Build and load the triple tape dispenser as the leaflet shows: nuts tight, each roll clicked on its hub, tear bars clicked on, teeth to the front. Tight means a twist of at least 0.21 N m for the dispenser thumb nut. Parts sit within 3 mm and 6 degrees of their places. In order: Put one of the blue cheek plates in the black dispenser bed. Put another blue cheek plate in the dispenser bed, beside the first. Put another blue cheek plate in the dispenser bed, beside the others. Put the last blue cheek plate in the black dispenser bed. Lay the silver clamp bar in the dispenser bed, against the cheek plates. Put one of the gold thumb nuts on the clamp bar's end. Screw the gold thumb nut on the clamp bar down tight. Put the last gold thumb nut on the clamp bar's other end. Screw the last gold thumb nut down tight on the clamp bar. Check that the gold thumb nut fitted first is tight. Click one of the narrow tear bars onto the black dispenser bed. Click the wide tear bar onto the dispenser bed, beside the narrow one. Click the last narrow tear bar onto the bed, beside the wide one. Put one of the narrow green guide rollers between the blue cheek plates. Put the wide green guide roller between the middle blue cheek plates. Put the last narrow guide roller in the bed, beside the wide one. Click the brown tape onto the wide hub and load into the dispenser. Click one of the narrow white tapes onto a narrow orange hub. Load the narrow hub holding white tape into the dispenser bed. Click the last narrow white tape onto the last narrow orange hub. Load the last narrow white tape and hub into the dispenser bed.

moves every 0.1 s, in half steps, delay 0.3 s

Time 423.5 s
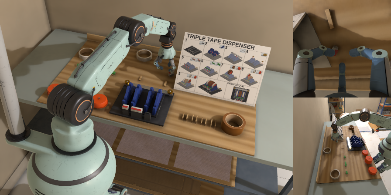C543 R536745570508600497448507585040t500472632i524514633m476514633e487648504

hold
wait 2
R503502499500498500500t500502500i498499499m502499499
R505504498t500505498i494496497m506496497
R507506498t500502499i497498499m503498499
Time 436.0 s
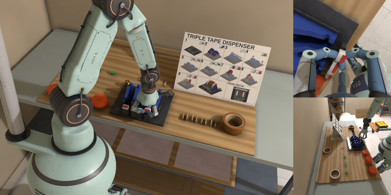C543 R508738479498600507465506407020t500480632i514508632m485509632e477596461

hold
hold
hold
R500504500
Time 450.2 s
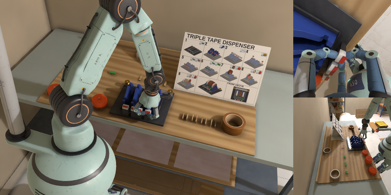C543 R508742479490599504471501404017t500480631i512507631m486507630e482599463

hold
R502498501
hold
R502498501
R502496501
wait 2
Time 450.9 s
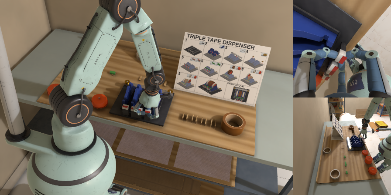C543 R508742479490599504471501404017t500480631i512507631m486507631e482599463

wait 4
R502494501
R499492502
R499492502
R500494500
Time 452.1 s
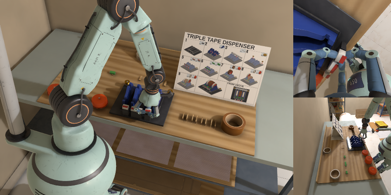C543 R508740479490599504471501404017t500480631i513506632m486507631e481598462

Rt500508496
hold
hold
hold
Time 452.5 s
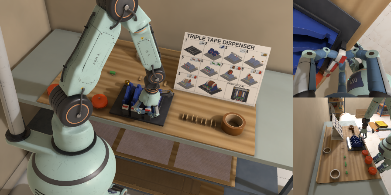C543 R508739479490599504471501404018t500480631i514506632m486508631e480598462

R500504500t500509495i496495496m504494496
R500510500i496494496m504493496
R500514500
R500514500
R500516500t500509495i495494496m505492496
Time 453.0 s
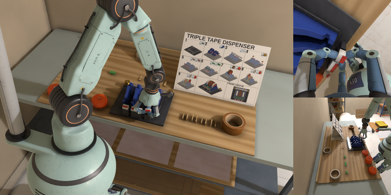C543 R508740479490599504471501404018t500481631i514507631m486508631e480598462

Ri494493496m506491496
Rt500509497i489494493m511494494
R501510498
hold
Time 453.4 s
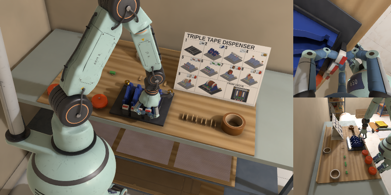C543 R508741479490599505471502404017t500481630i512507630m486507629e482599463

hold
hold
hold
hold
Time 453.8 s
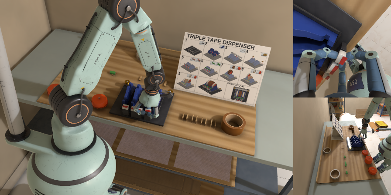C543 R508741479490599505471502404015t500481630i510507629m486508629e482599463

Ri493494495
hold
hold
R501510498
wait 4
Rt500510496i494493495m511493494
hold
hold
R500502500t500509497i495493496m509494495
R501502498t500508497i496494497m508494495
R499502497t500507497i497494497m507494495
R499500497m506494496
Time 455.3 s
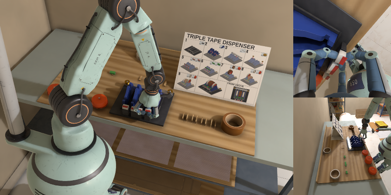C543 R508741479490599505471502404015t500481630i510507629m487508630e482599463

Ri497495497
Rt500507497
Rm505495497
Ri497495497
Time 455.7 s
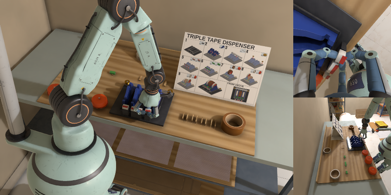C543 R508740479490599505471501404015t500481631i510506630m487508630e481598463

R499500497
R499498497503504499500
R498496499503508499500m504495497
R496496499503508499500
R496496499503508499500t500505498i500498499m501496499
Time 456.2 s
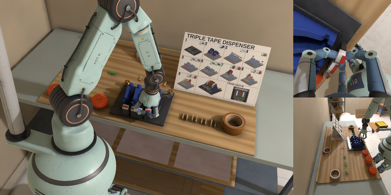C543 R508740479490599505470502405016t500481631i511506631m487508630e481598463

hold
R500498500502502501500
Rm502496498
hold
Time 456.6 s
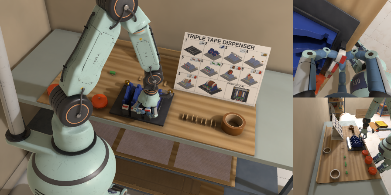C543 R507739479492599507465504407016t500481631i512507631m487508631e480597462

hold
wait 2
R508496496
R518490491
R532492488502502501500
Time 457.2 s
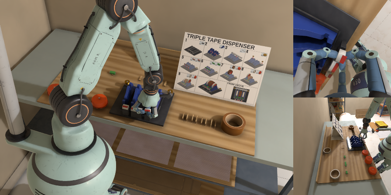C543 R507739479491599508464504407017t500481632i512507631m487508631e480597461

R543498487504504501500
R549502487504506501500
R551504488504508501500
R548504489504508499500
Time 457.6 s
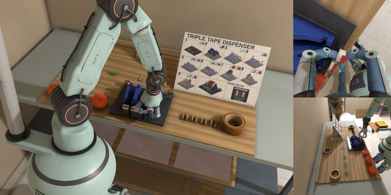C543 R511738477491599509464505407017t500481632i512507631m487508631e481597460

R548506489504506499500
R546512488504506501500
R544520490
R539530492501502498500
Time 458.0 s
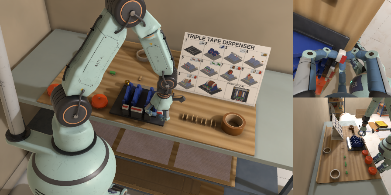C543 R522738475491599513459508409017t500481632i512507631m487508631e487600457

R532536492
R526542492
R519542494
R510534497t500506497m501495498
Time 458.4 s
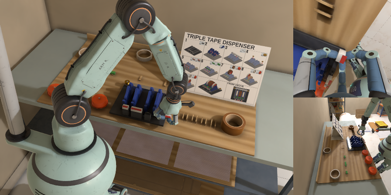C543 R531743472491598515456509411017t500481632i512507631m487508631e495605456

R502524501
R497512501500500500500
hold
hold
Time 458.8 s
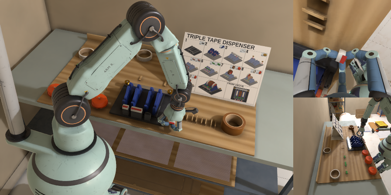C543 R536751471491599515456509411017t500481632i512507631m487508631e502611457

Rt500503498i496496497m502500499
R500502500
R501506498
R501508498
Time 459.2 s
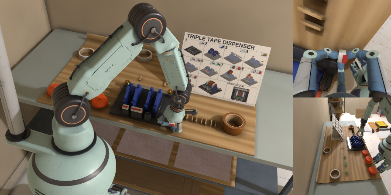C543 R535753471491599515456509411016t500483631i513508632m486504630e503612458

R500508500i496495497m502501500
R500500500
Ri495494496m502501500
hold
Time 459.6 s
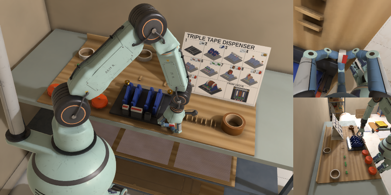C543 R535754471491599515456509411015t500483631i513508631m487505630e504613458

Rm502500499
hold
hold
R504500499i495495496m501501500
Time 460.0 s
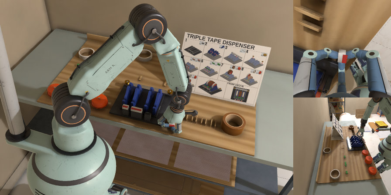C543 R535754471491598515456509411015t500483631i514507631m488506630e504613458

R510498497
R512498496m501502500
R512498496
R511500498
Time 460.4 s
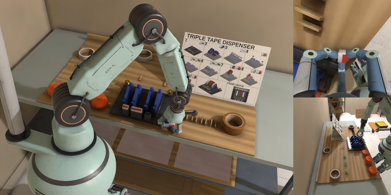C543 R536754471491599515456509411015t500483631i514507631m488506630e504613458

R511500498
hold
hold
Rt500502499i494496496
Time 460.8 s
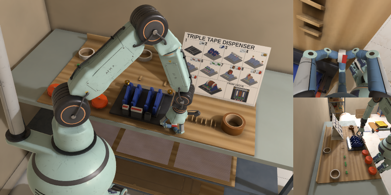C543 R538754470491599515456509411015t500483631i514507631m488507630e505614457

hold
hold
R502504501502500501500
R501506503
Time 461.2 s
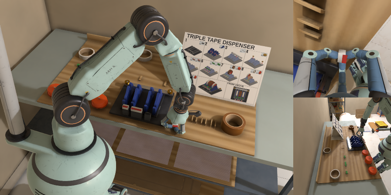C543 R539753470491599515456509411015t500483631i514507631m488507630e505614457

R502508501
R502508501
R502506501
R500500500t500504498m502499499
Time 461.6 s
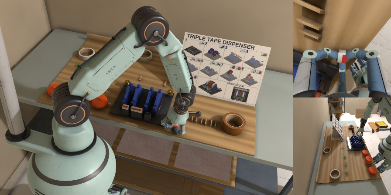C543 R539754470491598515456510411015t500483631i513507631m488507631e506615457

hold
Ri494495495
hold
hold
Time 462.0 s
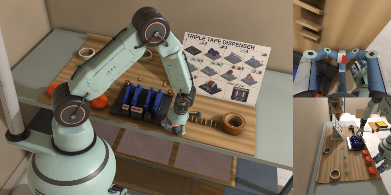C543 R539755470491598515456510411015t500482631i512508631m488507631e506615457

hold
Rt500502499i496497497m501500500
R500498500t500501500i499499500m501500500
Rt500498500i502501500m498501500
Rt500496500i503502500m496502500
Rt500494500i506503499m493504500
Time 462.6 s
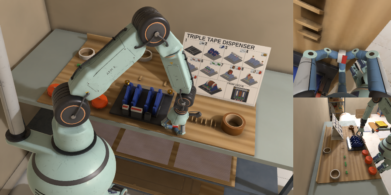C543 R539755470491598515456510411015t500483631i512508630m488507631e506615457

Rt500494501i507503501m494504501
Rt500497501m495503501
Rm497501502
Ri503501502
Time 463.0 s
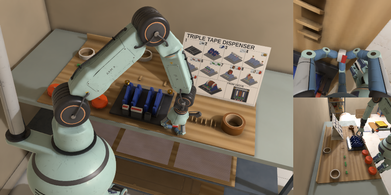C543 R539755470491598515456510411022t500479631i515509631m485509631e506615457

Rm499500501
Ri503502502
Ri503502503
Ri504502503
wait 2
R500496500t500496500i509505503m496502500
R500490500i510506503
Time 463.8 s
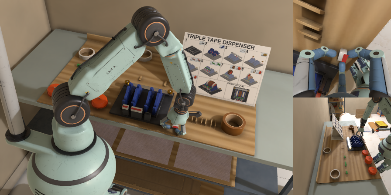C543 R539754470491598515456510411031t500476632i519511632m479512633e506615457

R501486498m497502500
R503484499i501501500
R503486499498492499500i497498499
R503490499495482496500
R504494501494474494500i497498499
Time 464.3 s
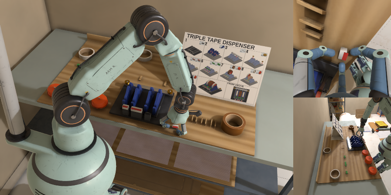C543 R539752470491598515456510411042t500472632i528516634m476513633e505613456

R506496502493468491500
R506496500491466490500
R504496499492468493500
R504496501492468493500
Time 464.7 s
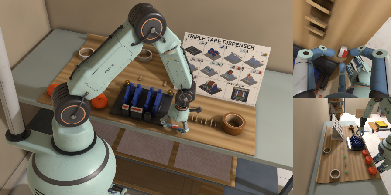C543 R540750470492599511467508406041t500472632i525514633m476514633e503612457

R504498501493468491500
R504500501494476494500
R502500501495484496500
hold
